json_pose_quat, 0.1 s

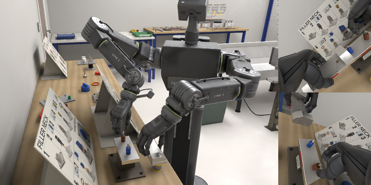R 489 -232 138, 0 0 -100, 93 -38 0, 31, tips 13 18 105, 20 61 105, 5 61 105, -9 34 56, -18 33 50. L 625 -105 171, 0 -1 -100, -47 88 -1, 40, tips 12 -13 105, 18 -65 105, 3 -66 105, -11 -66 102, -23 -61 91. Base. Camera 1243 -27 618, -91 -17 -39, -19 98 1
{"right": {"position": [0.489, -0.232, 0.138], "rotation": [0.001, 0.830, 0.558, 0.001], "gripper": 0.031, "thumb": [0.013, 0.018, 0.105], "index": [0.020, 0.061, 0.105], "middle": [0.005, 0.061, 0.105], "ring": [-0.009, 0.034, 0.056], "little": [-0.018, 0.033, 0.050]}, "left": {"position": [0.625, -0.105, 0.171], "rotation": [0.000, 0.240, -0.971, 0.003], "gripper": 0.040, "thumb": [0.012, -0.013, 0.105], "index": [0.018, -0.065, 0.105], "middle": [0.003, -0.066, 0.105], "ring": [-0.011, -0.066, 0.102], "little": [-0.023, -0.061, 0.091]}, "base": [0.000, 0.000, 0.000]}

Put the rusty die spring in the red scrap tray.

{"right": {"position": [0.490, -0.232, 0.115], "rotation": [0.000, 0.829, 0.559, 0.001], "gripper": 0.023, "thumb": [0.013, 0.023, 0.105], "index": [0.020, 0.057, 0.105], "middle": [0.005, 0.056, 0.105], "ring": [-0.009, 0.033, 0.056], "little": [-0.018, 0.033, 0.051]}, "left": {"gripper": 0.024, "thumb": [0.013, -0.037, 0.100], "index": [0.017, -0.052, 0.103], "middle": [0.003, -0.058, 0.104], "ring": [-0.011, -0.062, 0.102]}}
